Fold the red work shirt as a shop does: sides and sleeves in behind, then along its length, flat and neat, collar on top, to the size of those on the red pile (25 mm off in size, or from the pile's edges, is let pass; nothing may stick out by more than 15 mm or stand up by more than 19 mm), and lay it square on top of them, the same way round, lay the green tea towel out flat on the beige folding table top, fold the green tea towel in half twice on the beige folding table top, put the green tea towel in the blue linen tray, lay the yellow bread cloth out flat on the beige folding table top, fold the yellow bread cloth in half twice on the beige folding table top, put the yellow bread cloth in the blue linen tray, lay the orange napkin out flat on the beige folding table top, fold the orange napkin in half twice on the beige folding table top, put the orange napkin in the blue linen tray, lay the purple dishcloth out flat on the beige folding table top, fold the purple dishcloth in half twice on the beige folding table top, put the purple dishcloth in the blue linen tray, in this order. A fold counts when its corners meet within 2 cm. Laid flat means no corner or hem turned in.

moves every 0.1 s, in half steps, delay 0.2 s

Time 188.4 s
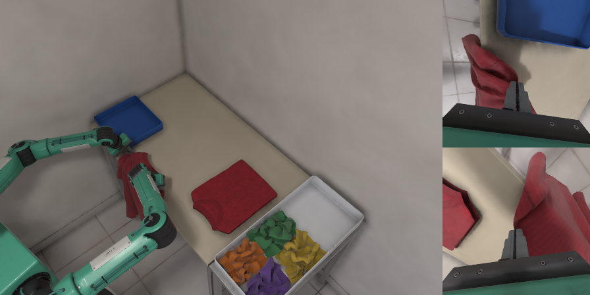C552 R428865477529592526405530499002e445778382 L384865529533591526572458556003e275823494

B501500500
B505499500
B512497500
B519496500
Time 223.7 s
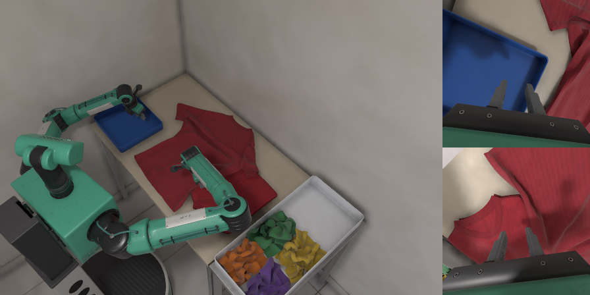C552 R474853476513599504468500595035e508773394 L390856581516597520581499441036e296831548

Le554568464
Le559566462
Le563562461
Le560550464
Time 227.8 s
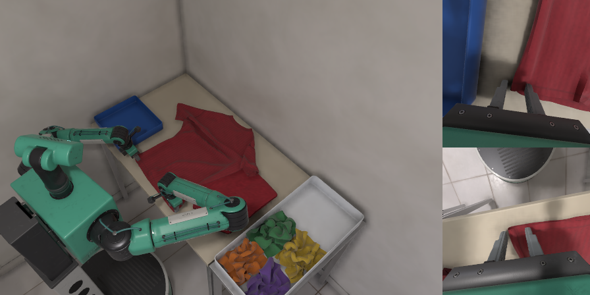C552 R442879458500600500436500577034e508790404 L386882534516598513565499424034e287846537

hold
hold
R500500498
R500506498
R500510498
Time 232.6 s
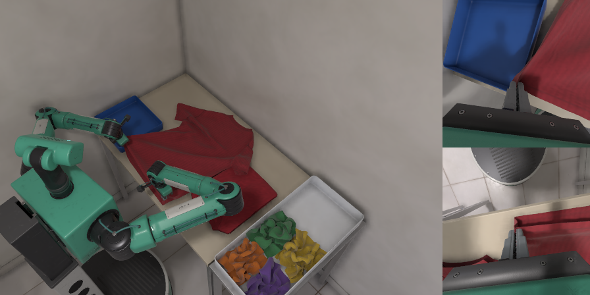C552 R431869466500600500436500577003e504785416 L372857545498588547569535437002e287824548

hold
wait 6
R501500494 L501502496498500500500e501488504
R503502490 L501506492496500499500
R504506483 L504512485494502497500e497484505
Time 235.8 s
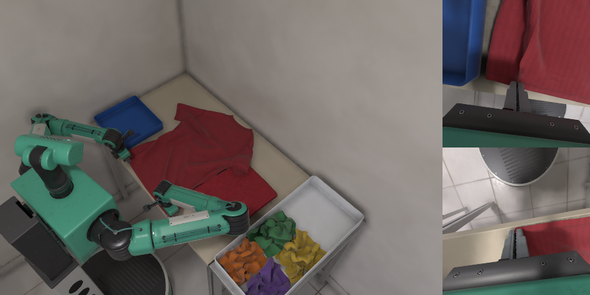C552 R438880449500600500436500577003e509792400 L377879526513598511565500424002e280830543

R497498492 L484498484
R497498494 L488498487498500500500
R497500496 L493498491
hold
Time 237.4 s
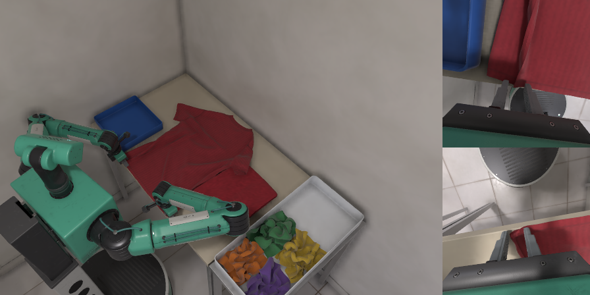C552 R437880448500600500436500577030e509791400 L374879523513599511565500424030e277829543

R513446506 L512452500507500493500
R531440520502504498500e501452478 L524450499507500491500
R548446530503506495500 L532456500507500491500
R564456542505508493500 L538466499507500491500
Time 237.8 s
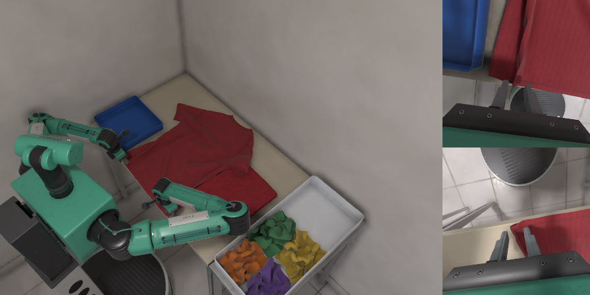C552 R438873449500600500436500577030e510787397 L375873523516598514565500424030e278828544

R573466549505510491500 L542474500509500491500
R578472552505510491500 L546482498509500491500
R580474554505510491500e499482490 L546486498507500491500e544508508
R582476553507510491500 L546488498507500491500
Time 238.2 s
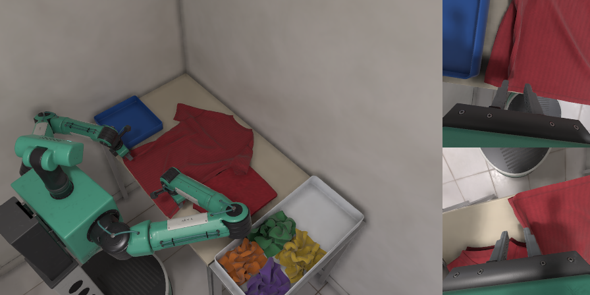C552 R451863457505600503440500580030e510780392 L383865523523595519565500424030e286829546

R582476551507510491500 L546488498507500491500
R575478546507508491500 L542488496507500493500
R564482540505508491500e497490506 L534488497507500493500
R544486528503506494500 L524490499
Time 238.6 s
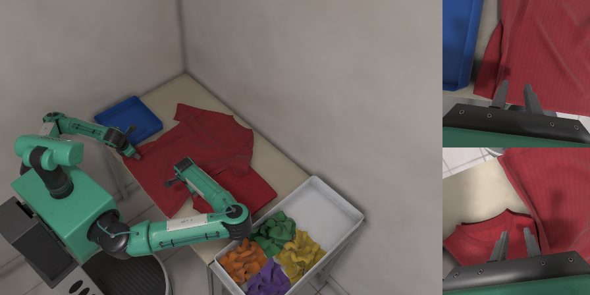C552 R470858470511599507447500585030e510777389 L394863523529592524565500424030e297832548

R524490517 L514492500503500495500
R509494507
hold
hold
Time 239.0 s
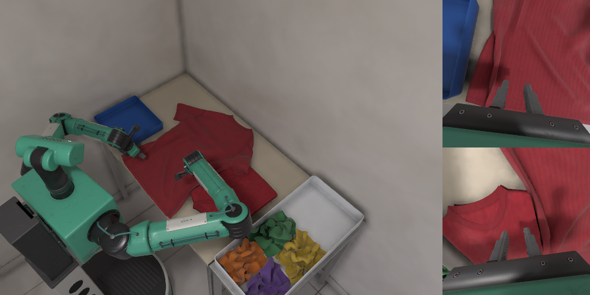C552 R479855475515599508450501586030e509775390 L399861523532591527565500424030e301833548

L500500498
hold
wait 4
R500494498e500496502 L500496498e498492498
R500484498e500486502 L500486498e498482498
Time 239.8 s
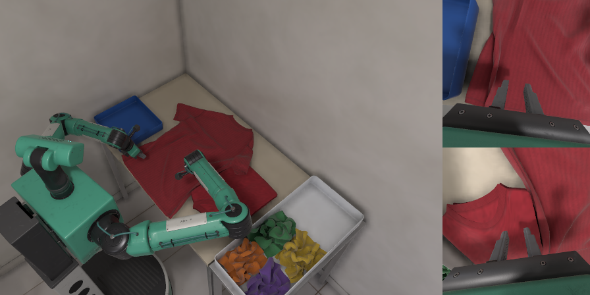C552 R479855475515599508450501586030e509775390 L399861523532591527565500424030e301834548

R500470498e500472502 L498470498e500470500
R498458498e500462502 L498456498e502462502
R498444498e500454500 L498444500e505454503
R498448498e500456500 L500448498e504456501
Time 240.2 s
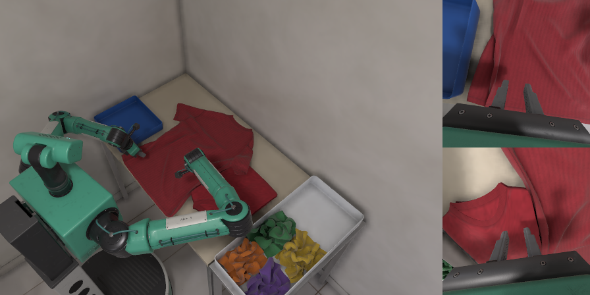C552 R479851475515599508450501586030e509772390 L399857523532591527565500424030e300830548

R500452498e500458502 L500454498e502458500
R500452500e500456502 L500454498e500456500
R498456500e501458504 L498456498e500456500
R498458498e501458504 L498456498e500458500
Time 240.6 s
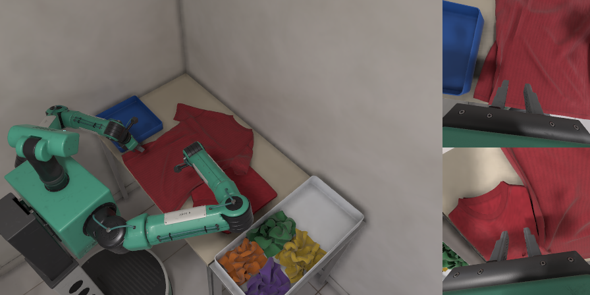C552 R479840475515599508450501586030e509763390 L399846523532591527565500424030e301821548

R498456498e500458502 L498456500e500456500
R500456498e500458502 L498458498e500458500
R498458498e500460502 L498460498e500458500
R498468498e501464504 L500468498e498464498
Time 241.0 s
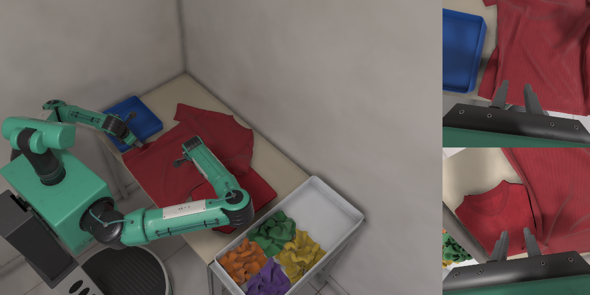C552 R479831475515599508450501586030e509753390 L399837523532591527565500424030e301811548

R498482498 L500482498
hold
hold
hold
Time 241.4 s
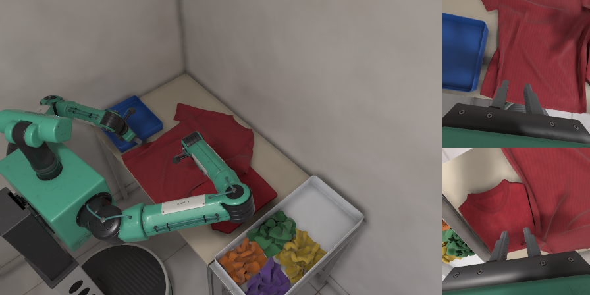C552 R479826475515599508450501586030e509746390 L399832523532591527565500424030e301804548

hold
R506502503502500498500 L501502494498504502500
R517508508504500497504 L504508487499506504500
R533518518505498495500 L511520476497512506500
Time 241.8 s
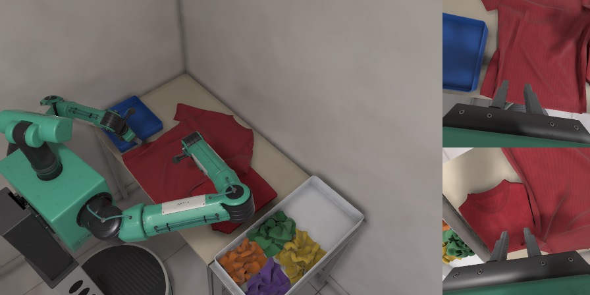C552 R479827476516598509450501586030e509746390 L399833523532591527564500423030e301805548

R546524528505496491500 L517530463495516509504
R559532536507494489500e500514518 L522540455493522511500
R568538543509492489500 L525546448494526513500
R573540545511492488500 L525548444492526515500
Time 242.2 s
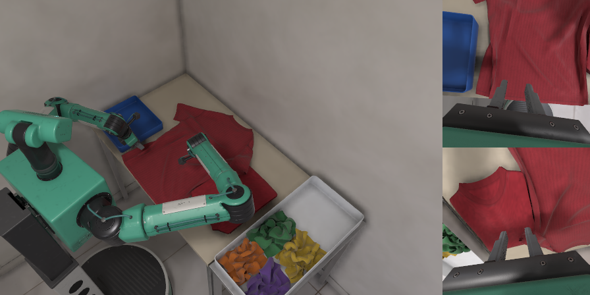C552 R487831480519597512448500585034e510749391 L402838517529593522557501418034e305807547

R573540545510492486500 L525548444492526515500
R575538546510494486500 L525548444492528515500
R573538547510494486500e496522531 L525546444492528515500
R566534541509494489500 L524540450494524513500
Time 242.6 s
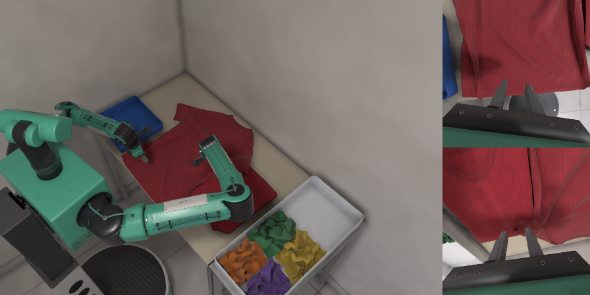C552 R502840490527595519443499582034e510753394 L408848506522597511540502408034e315812545

R555528533507494491500 L518534457495520511500
R537520523505496493500 L512524468495514507500
R520510513505496493500 L507514481497508505500
R507502507
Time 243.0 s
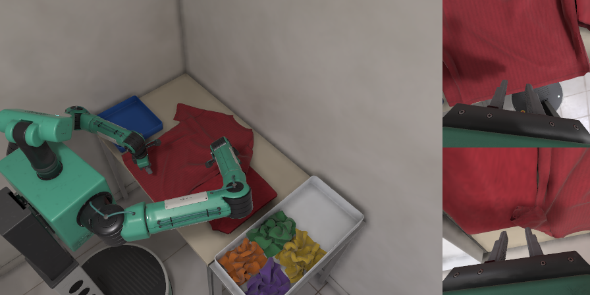C552 R516848498532591525440499580034e509758400 L413857496514599503523500403034e326816541

R500498502 L497500496
hold
hold
hold
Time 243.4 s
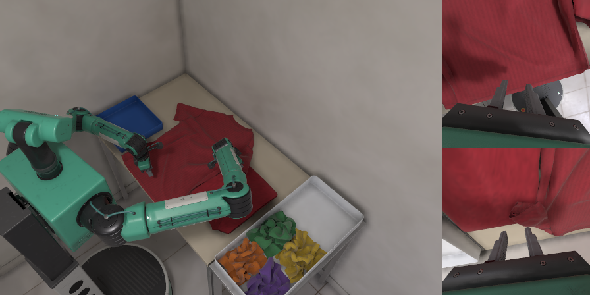C552 R518848499534590527439499579034e509759400 L413858495513599503522500402034e328817541

hold
L498498500
R496496499
hold
L498498500
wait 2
Le497512492
Le492542471
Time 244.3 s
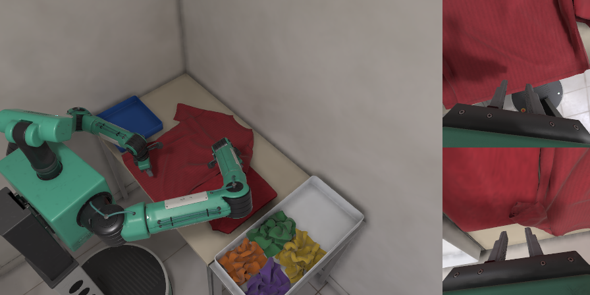C552 R517848499534590527439499579034e509759400 L413858495513599503522500402034e327817541

Le490566453
Le490574443
Le493572436
Le497568434
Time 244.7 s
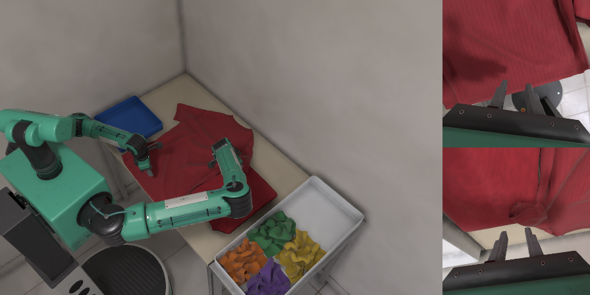C552 R517848499534590527439499579034e509759400 L413858495513599502522499402034e326824536

Le501564431
Le504560427
Le506556423
Le508548426
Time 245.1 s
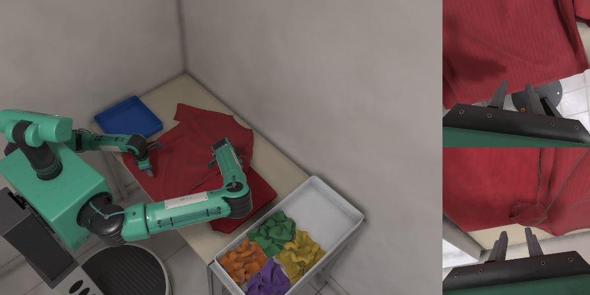C552 R517848499534590527439499579034e509759400 L413858495513599502522499402034e325842518

Le508530453
R498498500
hold
hold
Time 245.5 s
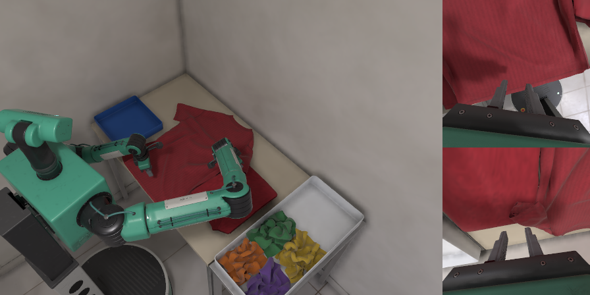C552 R517848499534590527439499579034e509759400 L413858495513599502522499402034e326849508

hold
B500500501
B503501509
B506503523
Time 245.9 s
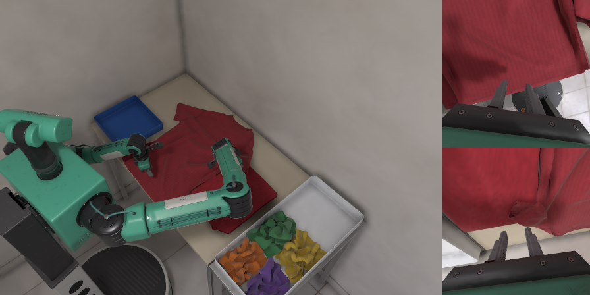C552 R517848499534590527439499579034e509759401 L413858495513599503522500402034e326849508

B511504538
B514506552
B518508563
B519509570
